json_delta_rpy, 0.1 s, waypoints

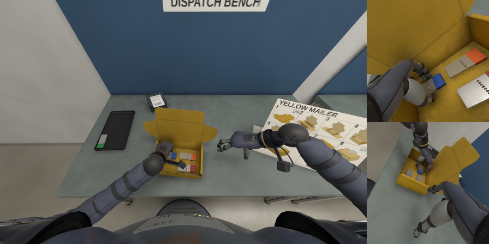R 353 -216 144, 3 7 -100, 35 94 7, 96, tips 16 -12 123, 24 104 125, 6 106 125, -10 40 66, -21 39 60. L 398 76 20, 9 -1 -100, -99 12 -9, 38, tips 16 -20 124, 24 -74 125, 6 -73 125, -10 -41 62, -21 -39 56. Base. Head 0 52. Camera 125 0 648, 62 0 -78, 0 -100 0

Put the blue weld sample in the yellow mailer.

{"right": {"position": {"x": 0.3, "y": 0.2, "z": 0.0}, "rotation": {"roll": -0.4, "pitch": -0.3, "yaw": 0.2}, "thumb": {"thumb_x": 0.0, "thumb_y": 0.6, "thumb_z": 0.3}, "index": {"index_x": -0.3, "index_y": 1.0, "index_z": -0.3}, "middle": {"middle_x": 0.7, "middle_y": -0.4, "middle_z": 0.4}, "ring": {"ring_x": -0.1, "ring_y": -0.7, "ring_z": 0.8}, "little": {"little_x": 0.8, "little_y": -0.6, "little_z": 0.6}}, "left": {"position": {"x": -1.7, "y": 4.4, "z": 52.8}, "rotation": {"roll": 0.1, "pitch": 0.0, "yaw": 0.0}, "grip": 0.43, "thumb": {"thumb_x": -1.4, "thumb_y": 2.2, "thumb_z": 0.3}, "index": {"index_x": 0.2, "index_y": 0.2, "index_z": 0.0}, "middle": {"middle_x": 0.9, "middle_y": -0.5, "middle_z": 0.9}, "ring": {"ring_x": 0.0, "ring_y": 0.1, "ring_z": 3.0}, "little": {"little_x": 0.9, "little_y": 0.6, "little_z": 2.7}}, "base": {"forward": 0.8, "left": 0.0, "turn_left": 0.0}, "head": {"pan": -0.4, "tilt": -0.1}}
